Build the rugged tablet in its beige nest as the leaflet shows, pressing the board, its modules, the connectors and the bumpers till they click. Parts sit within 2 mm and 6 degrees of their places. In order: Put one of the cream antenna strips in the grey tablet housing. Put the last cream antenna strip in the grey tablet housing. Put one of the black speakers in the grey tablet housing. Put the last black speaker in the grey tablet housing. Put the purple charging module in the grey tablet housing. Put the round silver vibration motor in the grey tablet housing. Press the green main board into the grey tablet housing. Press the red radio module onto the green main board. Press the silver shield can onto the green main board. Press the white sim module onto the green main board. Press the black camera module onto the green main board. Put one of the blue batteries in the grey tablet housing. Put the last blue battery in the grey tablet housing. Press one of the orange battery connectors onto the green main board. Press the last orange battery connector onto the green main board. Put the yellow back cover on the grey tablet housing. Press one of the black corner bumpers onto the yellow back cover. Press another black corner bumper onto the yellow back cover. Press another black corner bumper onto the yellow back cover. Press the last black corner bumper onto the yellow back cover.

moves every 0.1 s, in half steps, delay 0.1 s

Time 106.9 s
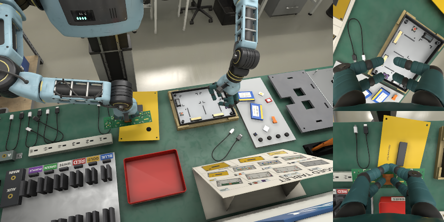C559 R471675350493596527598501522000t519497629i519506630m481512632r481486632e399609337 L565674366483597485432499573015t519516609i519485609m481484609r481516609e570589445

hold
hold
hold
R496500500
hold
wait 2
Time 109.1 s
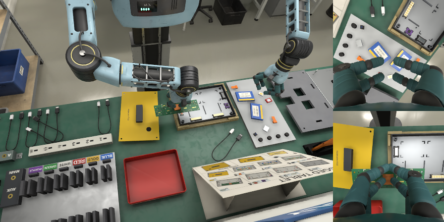C559 R524675367493596527598501521000t519497629i519506630m481512632r481486632e449609354 L618674383482597485432499574015t519516609i519485609m481484609r481516609e621589460

B495552499
B495547499
B496542499
B497535500
B497528500
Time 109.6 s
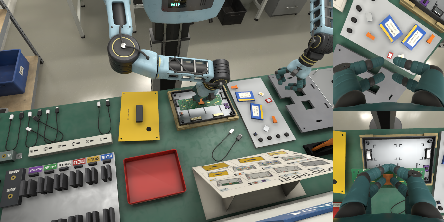C559 R549675375493596527598501521000t519497629i519506630m481512632r481486632e474609362 L643674391482597485433499574015t519516609i519485609m481484609r481516609e647589468

B498521499
B499514499
hold
hold
hold
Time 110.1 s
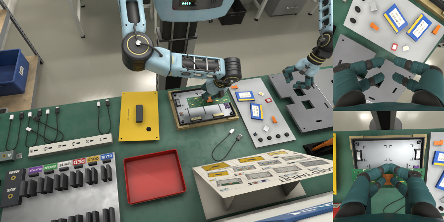C559 R557675377493596527598501521000t519497629i519506630m481512632r481486632e484609365 L651674393482597485433499574015t519516609i519485609m481484609r481516609e657589471

hold
hold
hold
hold
R499508506
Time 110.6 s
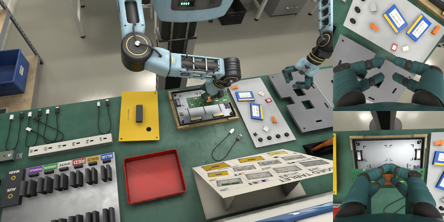C559 R556675377494596527598501521000t519497629i519506630m481512632r481486632e484609365 L650674393482597485433499574015t519516609i519485609m481484609r481516609e656589471

R500518512
R500540512
R500558507
R500570504
R499572502498500499500
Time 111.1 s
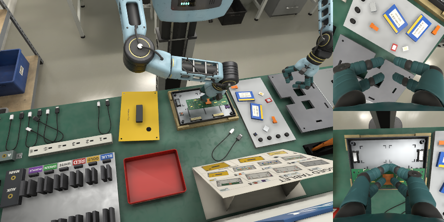C559 R557682379493596527598501521000t519497629i519506630m481512632r481486632e485612366 L650674393482597485433499574015t519516609i519485609m481484609r481516609e656589471

R496562502
R496548502
R497528501
hold
hold
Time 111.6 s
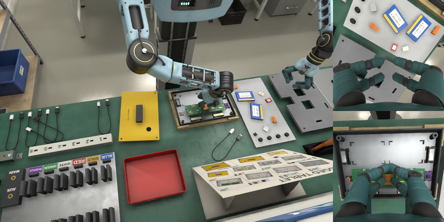C559 R557693379494596527598501521000t519497629i519506630m481512632r481486632e487617369 L650674393482597485433499574015t519516609i519485609m481484609r481516609e656589471

hold
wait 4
R496502502497498498500
R494506503494498499500
R495508501
R496508502
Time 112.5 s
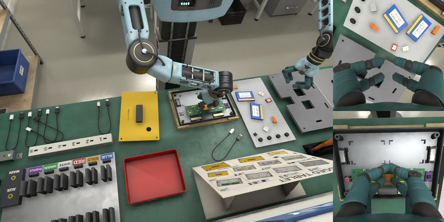C559 R557694379494597525598501521000t519497629i519506630m481512632r481486632e487618369 L650674393482597485433499574015t519516609i519485609m481484609r481516609e656589471

R497508501
R497508501
R497506501
R497506501
R499506502
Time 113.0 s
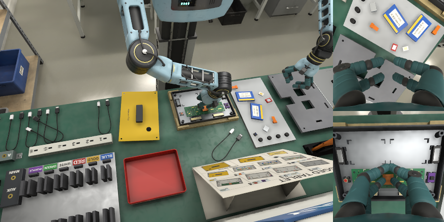C559 R556696379494597524598501522000t519497629i519506630m481512632r481486632e487618370 L650674393482597485433499574015t519516609i519485609m481484609r481516609e656589471

R498508503
hold
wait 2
R498500503
R498498503t500525482i500461466m500456463r500545464 L497498501
Rt500516489i500471478m500465476r500536476
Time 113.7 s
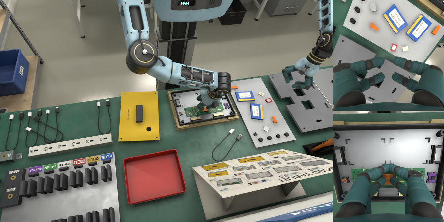C559 R556697379494597524598501522000t519497629i519506630m481512632r481486632e487619370 L650674393482597485433499574015t519516609i519485609m481484609r481516609e656589471

R498496503t500496499i500496495m500490493r500512493
Rt500482502i500515501m500510499r500493499
Rt500481503i500518502m500513500r500490500
Rt500485502m500515500r500488500
Rm500508500r500493500
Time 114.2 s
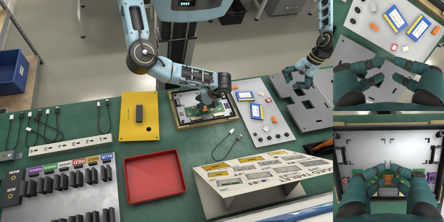C559 R556696379494597524598501522016t519483631i519514630m481517630r481482631e487619370 L650674393482597485433499574015t519516609i519485609m481484609r481516609e656589471

Rt500498500i500504500m500502500
R497500501
R497500501r500501500
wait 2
Lt500502503i500498503m500498503r500502503
Lt500512513i500488513m500488513r500512513
Lt500528521i500469522m500470522r500530522
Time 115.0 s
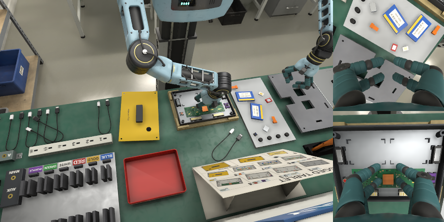C559 R556697379494597524598501522031t519476631i519523631m481524631r481476631e487619370 L650674393482597485433499574016t519516610i519484609m481484609r481516610e656589471

Lt500539518i500457519m500458519r500542519
Lt500537508i500462510m500462510r500538510
Lt500523501
Li500488499m500488499r500512499
Li500495499
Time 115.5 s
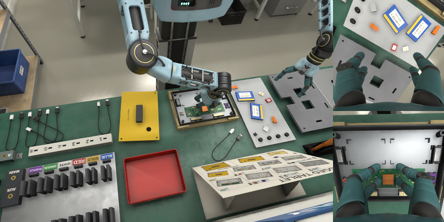C559 R556697379494597524598501522031t519476631i519523631m481524631r481476631e487619370 L650674393482597485433499574108t519563631i519439632m481439632r481561632e656589471

Lt500501500
R497492501 L490498497500496500500t500497501i500505501m500505501r500495501
R497478501 L477498489500488500500t500484504i500524505m500524505r500476505
R495458501e492476486 L466498483500476500500t500490500i500510500m500510500r500490500
R489438498 L463500481499466502500t500492498i500507498m500507498r500493498
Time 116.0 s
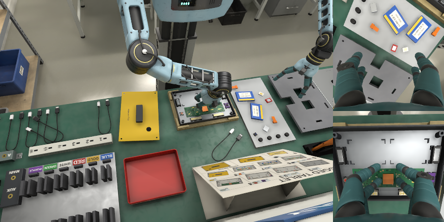C559 R556696379494597524598501522031t519476631i519523631m481524631r481476631e487618370 L649674392483597485432499573111t519564632i519437632m481437632r481563632e657589470

R467434492 L468502484497460501500t500496498i500502497m500502497r500499497
R433444484 L476506490497456501500i500500499m500500499r500500499
R400462476 L482510494498454499500t500490501i500515501m500516501r500485501
R380478471 L486514496500454500500t500497500i500503500m500503500r500497500
R370486468 L489518498499456502500t500490499i500509499m500509499r500491499
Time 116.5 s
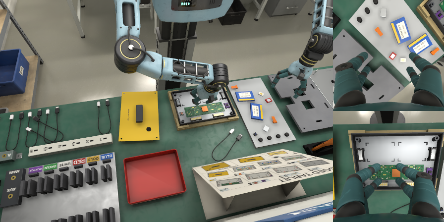C559 R548684376495597523598500521031t519476631i519524631m481524631r481476631e476612365 L643675388488597480413500550082t519549632i519451632m481451632r481549632e657589469

R369488467e385474511 L493520500499456502500t500491499i500508499m500508499r500493499
R369488467e388468518 L496522502498454499500t500490499i500509499m500509499r500491499
R368486469502498501500e390464526 L498522503498454499500t500489500i500511500m500511500r500489500
R368486469 L496524502498454499500t500488500i500512500m500512500r500488500
R366484468 L496522502498456499500t500497500i500505500m500505500r500495500
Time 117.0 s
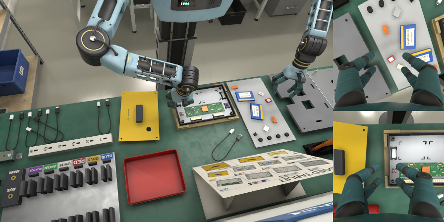C559 R521681369495597523598500522031t519476631i519524631m481524631r481476631e451606368 L643680388495597476402499519055t519535631i519464631m481464631r481537631e657589467

R366484468 L497524501498456499500t500488498i500519496m500519496r500481496
R367484466 L497524501498454499500t500497500i500504499m500504499r500495499
R369484467 L497528501498454499500t500485496i500522493m500522493r500478493
R369484467 L496532502498454499500t500501501i500497501m500496501r500503501
R368484469 L497536501498458499500m500495502
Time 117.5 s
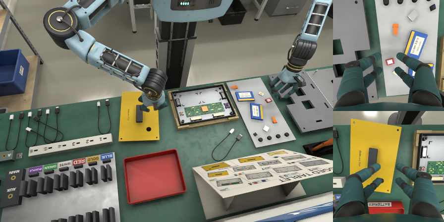C559 R493678362495597524598499522031t519476631i519524631m481524631r481476631e430600379 L642685388503597475401500485027t519523630i519480629m481480629r481520629e658591464

R368484469 L498542503500466500500i500490503
R368486469 L499536502500476500500
R369488467 L499522502500486500500
R374490470
R382492472
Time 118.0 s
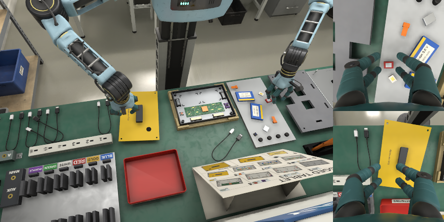C559 R469675355495597524598499522031t519476631i519524631m481524631r481476631e417595392 L642693388509597476407500464033t519525631i519475631m481476631r481525631e658593458

R396496476
R414498480
R441498486
R467498492
hold
